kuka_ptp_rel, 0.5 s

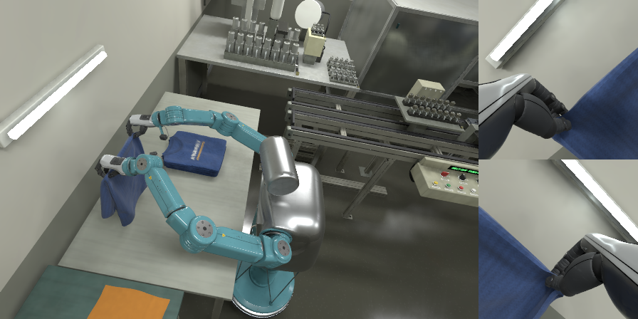R joints 119 16 -75 58 52 -65 42, 752 -109 413, 46 3 -88, 88 5 47, 0, tips 17 38 124, 17 53 125, 4 48 126. L joints 128 16 -95 58 65 -58 50, 751 112 412, 46 -2 -89, -89 2 -46, 3, tips 15 -34 125, 22 -51 126, 4 -53 126. Torso joints 224. Base. Camera 271 672 1219, 1 -69 -73, -98 -15 13

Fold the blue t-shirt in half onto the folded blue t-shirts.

R: PTP_REL {A1 0.06, A2 -0.09, A3 0.03, A4 -0.11, A5 0.02, A6 -0.04, A7 -0.06}
R: GRIP(0.5)
L: PTP_REL {A1 0.01, A2 -0.24, A3 0.11, A4 -0.50, A5 0.15, A6 0.01, A7 -0.33}
L: GRIP(0.0)
